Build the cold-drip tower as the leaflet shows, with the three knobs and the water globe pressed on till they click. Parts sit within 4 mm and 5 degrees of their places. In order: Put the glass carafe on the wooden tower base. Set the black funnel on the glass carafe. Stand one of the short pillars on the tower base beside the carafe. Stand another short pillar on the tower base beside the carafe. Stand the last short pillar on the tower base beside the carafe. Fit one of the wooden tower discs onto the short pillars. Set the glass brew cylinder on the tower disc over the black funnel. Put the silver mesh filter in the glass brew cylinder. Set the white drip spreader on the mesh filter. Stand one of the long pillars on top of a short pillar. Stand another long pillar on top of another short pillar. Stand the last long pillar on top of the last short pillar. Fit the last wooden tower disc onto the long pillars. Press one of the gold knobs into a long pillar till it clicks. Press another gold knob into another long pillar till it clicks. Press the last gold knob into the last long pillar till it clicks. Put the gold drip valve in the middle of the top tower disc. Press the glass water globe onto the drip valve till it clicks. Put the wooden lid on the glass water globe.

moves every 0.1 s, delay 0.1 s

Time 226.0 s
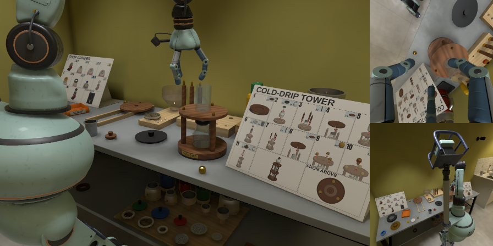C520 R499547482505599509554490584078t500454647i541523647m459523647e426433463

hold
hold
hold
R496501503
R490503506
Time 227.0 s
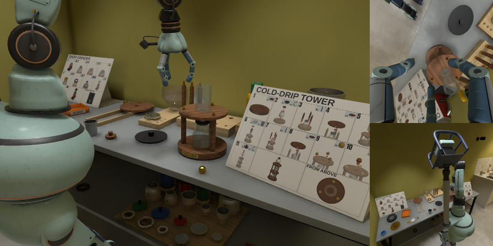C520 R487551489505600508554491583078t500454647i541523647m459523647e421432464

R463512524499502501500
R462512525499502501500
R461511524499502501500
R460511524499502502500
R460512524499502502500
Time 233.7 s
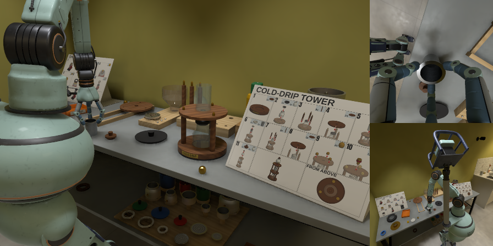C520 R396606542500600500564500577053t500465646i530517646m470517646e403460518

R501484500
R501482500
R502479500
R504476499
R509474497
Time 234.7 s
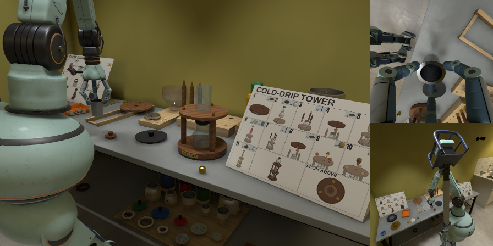C520 R407582538500600501563500577053t500465646i530517646m470517646e408443499

R529482492
R530482491
R531482491
R530482490
R530482490
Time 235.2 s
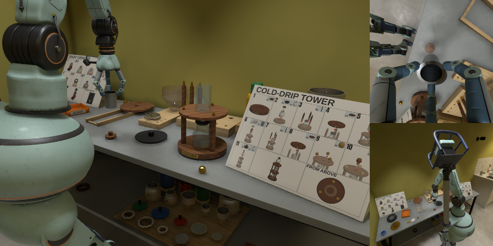C520 R424572533499600501563500577053t500465646i530517646m470517646e413437487

R531482490
R531481490
R531479489t500508498i490493497m511495497
R530479489
R529480491
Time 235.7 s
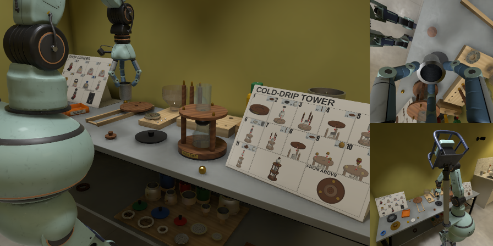C520 R442560527499600501563500577053t500465646i530517646m471517646e415433475

R530481491
R532481491
R531482491
R531481491
R531481491
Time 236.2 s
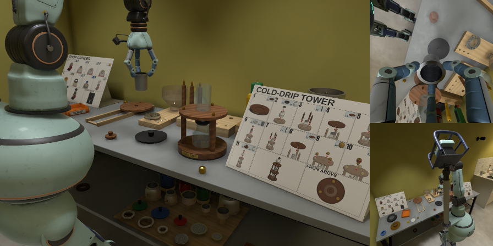C520 R457550523499600501563500577053t500465646i530517646m471518646e415432471

R531482490
R531483489
R531484489
R532486489
R532489489i489495497m510494497
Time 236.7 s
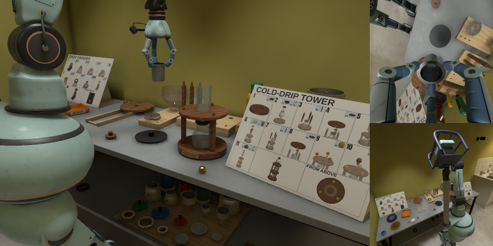C520 R475541517499600501563500577053t500465646i530517646m471518646e418432469

R531492490
R530494491
R528497492
R526499492
R525499493
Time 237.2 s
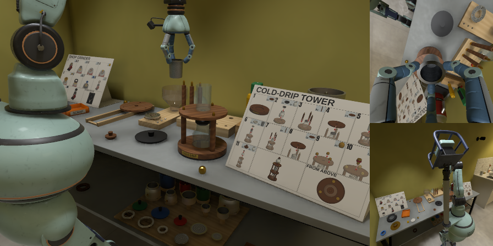C520 R491537512499600501563500577053t500465646i530517646m471517646e425434471

R524499494
R523500494
R521500494
R519500494
R517500494
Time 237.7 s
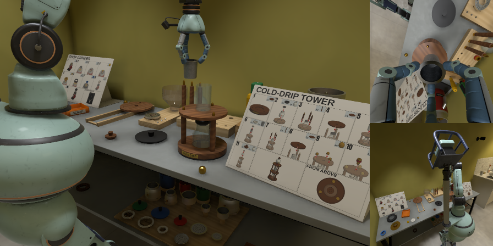C520 R504537509500600500563500577053t500465646i530517646m471517646e433438473

R515500495
R514502495
R512502496
R510502496
R509503497
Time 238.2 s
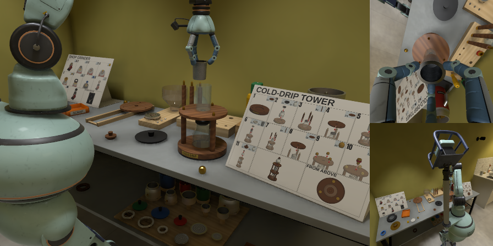C520 R511538506500600500563500577053t500465646i530517646m471517646e438440473

R507503497
R505503498
R504503499
R503504500
R501505500
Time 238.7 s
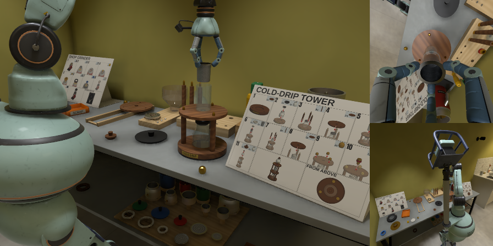C520 R515540505500600500564500577053t500465646i530517646m471517646e441442474

hold
hold
hold
R500501500
R500502500
R500503500
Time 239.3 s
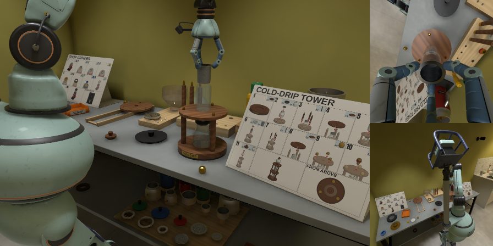C520 R515541505500600500564500577053t500465646i530517646m471517646e442442474

R500503500
R500504500
R501505500
R501506501i490493496
R500506501
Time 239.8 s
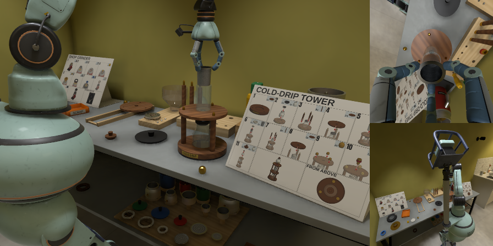C520 R515543505500600500563500577053t500465646i530517646m471517646e442443474

R500506500
R500505500
R500505500
R500506500
R500506500
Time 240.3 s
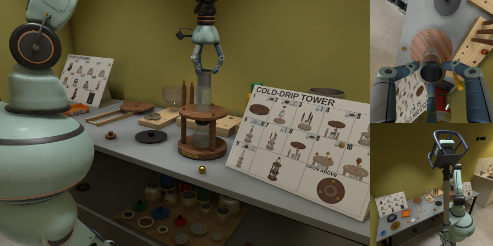C520 R515546505500600500564500577053t500465646i530517646m471517646e444444475

R500506500
R499505500
R499505500
R500505500
R500506500
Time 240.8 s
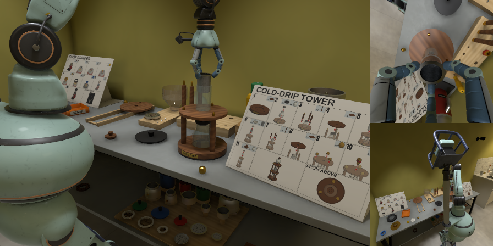C520 R515549505500600500563500577053t500465646i530517646m471517646e445445476

R500506501
R500506501i490495497m511494496
R500506500
R500505500
R500504500
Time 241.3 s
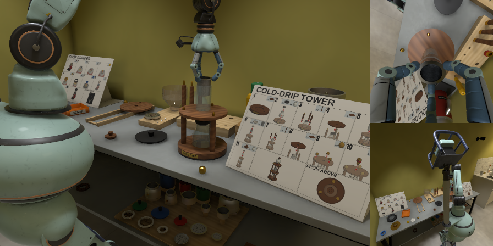C520 R515552505500600500563500577053t500465646i530517646m471517646e446445476

R500504500
R500505499
R501505499
R501505499
R500506500
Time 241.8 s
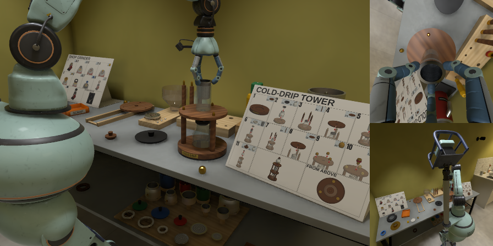C520 R515555505500600500563500577053t500465646i530517646m471517646e447446477

R499506500
R500505501
R500505501
R500505500
R500505500
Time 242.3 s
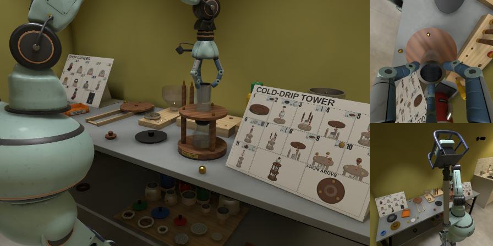C520 R515558505500600500564500577053t500465646i530517646m471517646e448447477

R500499500
Rt500509499i490494498m510494498
hold
hold
hold
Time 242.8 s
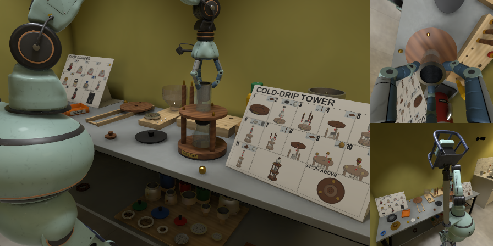C520 R515558505500600500564500577050t500467647i529516646m472516646e448447477

hold
Rt500505498i494496498m506496498
Rt500501500i499499500m501499500
Rt500498500i502501500m498501500
Rt500496500i503502500m497502500
Rt500492500i507504500m493504500
Rt500489500i510506500m490506500
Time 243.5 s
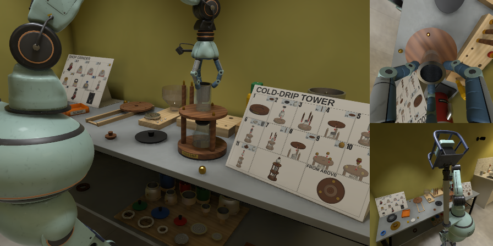C520 R515558505500600500563500577056t500463647i532518646m470518646e448447477

Rt500492500i507505500
Ri504503500m495503500
Ri501501500
hold
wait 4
R500495500
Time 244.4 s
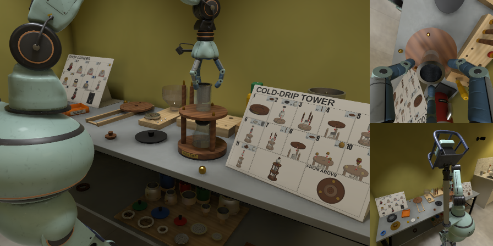C520 R515558505500600500563500577076t500454647i539523646m461523646e448447477

R500488500
R499480501
R498476502
R489474506
R478477510
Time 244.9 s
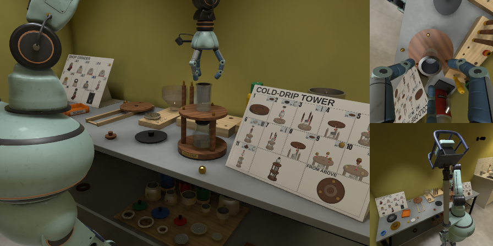C520 R514549506500600500564500577076t500454647i539523646m461523646e445445476

R465487515
R455500520
R452506521
R452507520
R452508519
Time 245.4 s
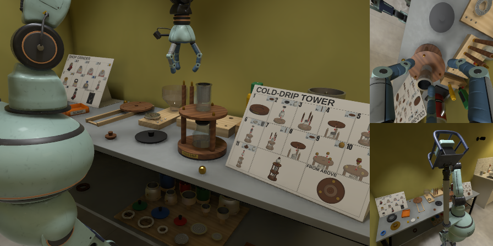C520 R490546516501600500563500577076t500454647i539523646m461523646e429437475

R452508519
R452507520500500501500
R453507520
R453507521
R452508521
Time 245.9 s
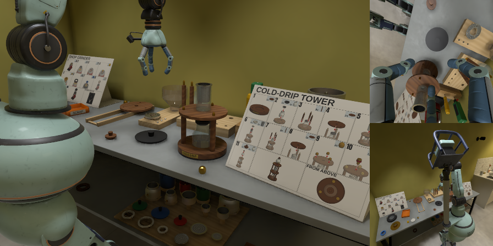C520 R466550526501600500564500577076t500454647i539523646m461523646e421434475

R452509519
R452509518
R453511518
R454513518
R455514520
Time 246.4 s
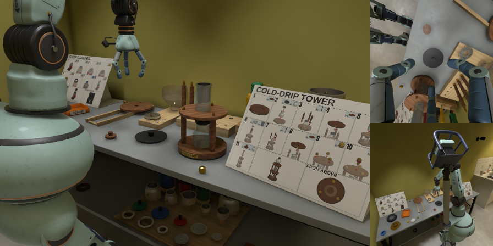C520 R440555536501600500564500577076t500454647i539523646m461523646e414434477

R455514521
R453514521
R453514520
R453514519
R451514520
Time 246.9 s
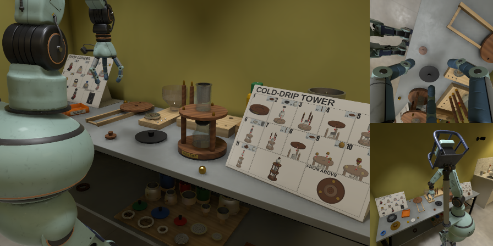C520 R415563546501600500564500577076t500454647i539523646m461523646e410436486

R452514520
R453514520
R454514520
R455514521
R454514521
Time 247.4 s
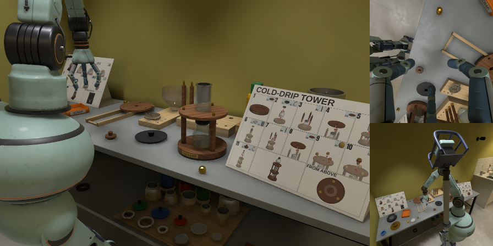C520 R388570557501600500564500577076t500454647i539523646m461523646e401442498

R453514521
R452515520
R451516520
R453516520
R456515520
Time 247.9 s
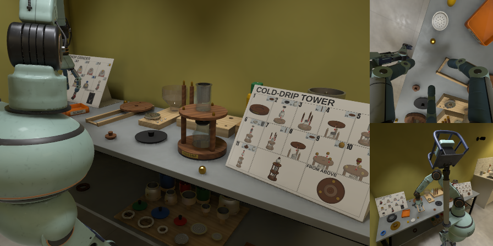C520 R362578567500600500564500577076t500454647i539523646m461523646e388453511

R459514519
R462513517
R468517513
R475522511
R484526507
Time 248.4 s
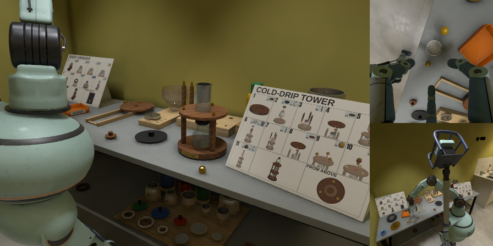C520 R342587576500600500564500577076t500454647i539523646m461523646e375465519

R491527504
R496526502
R499523501
R501520499
R501517499
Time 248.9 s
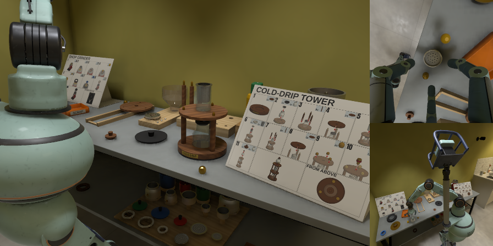C520 R338601578500600500564500577076t500454647i539523646m461523646e370476525

R500514500
R500510501
R500507500
R500506500
R500506500
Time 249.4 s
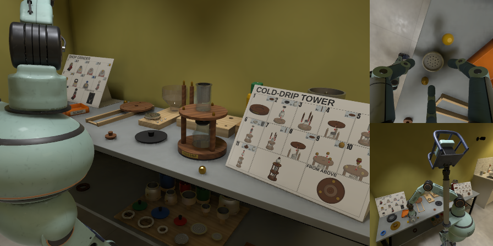C520 R338607578500600500564500577076t500454647i539523646m461523646e369481527

R500505501
R500503501
hold
hold
R500502500
R500504500t500501499i499499500m501499500
